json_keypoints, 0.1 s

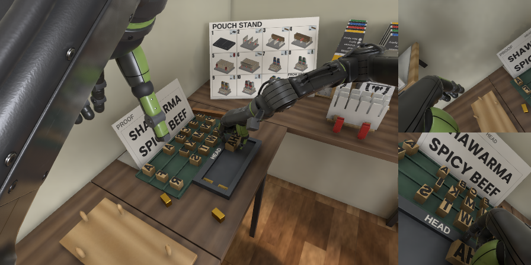R 455 -224 33, 5 0 -100, 100 -5 5, 26, tips 16 19 125, 15 75 125, 6 44 67, -10 42 58, -21 40 53. L 448 116 352, 0 0 -100, -100 0 0, 96, tips 15 12 123, 21 -106 124, 4 -106 125, -13 -107 122, -28 -104 102. Base. Camera 240 256 514, 44 -63 -64, -85 -52 -7
{"right": {"points": [449.5, -223.9, 152.8, 432.6, -223.4, 31.9, 478.3, -225.6, 34.1], "thumb": [15.8, 18.8, 124.5], "index": [14.6, 75.5, 125.1], "middle": [6.5, 43.8, 67.2], "ring": [-9.9, 42.0, 58.1], "little": [-21.4, 39.7, 53.3]}, "left": {"points": [448.4, 115.4, 472.1, 390.1, 115.5, 352.3, 506.1, 115.6, 352.0], "thumb": [15.0, 12.0, 123.1], "index": [21.1, -105.7, 124.2], "middle": [4.0, -106.2, 125.3], "ring": [-12.6, -106.9, 121.5], "little": [-28.2, -104.4, 102.2]}, "base": [0.0, 0.0, 0.000]}

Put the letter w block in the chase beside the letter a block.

{"right": {"points": [449.4, -224.4, 154.7, 432.6, -223.8, 33.7, 478.0, -225.9, 35.9], "thumb": [15.0, 18.1, 124.5], "index": [14.4, 74.7, 125.2], "middle": [6.5, 43.8, 73.2], "ring": [-9.9, 40.0, 64.1], "little": [-21.7, 39.4, 55.8]}, "left": {"points": [448.4, 115.5, 472.1, 390.1, 115.5, 352.3, 506.1, 115.5, 352.0]}, "base": [0.0, -0.1, 0.000]}
